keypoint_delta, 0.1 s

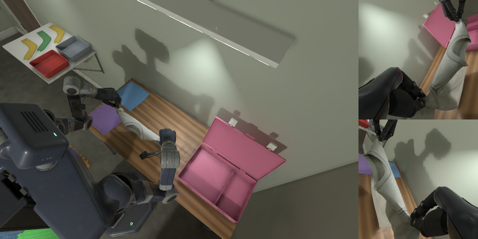R -31 827 345, -2 98 20, -11 -20 97, 0, tips 16 40 125, 22 50 126, 8 49 126, -13 47 121, -27 49 109. L -299 826 543, 20 98 4, -96 21 -20, 0, tips 15 -39 125, 22 -51 126, 2 -48 125, -13 -47 122, -27 -49 109. Base. Camera 1161, 5 87 49, 100 -6 0

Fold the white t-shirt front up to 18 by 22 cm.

R492464484497500506496498506t504536481i497478489m498490494r500500500l500500500 L487464487504501499512497499t505464481i497523489m503509495r500499500l500500500 B500500500
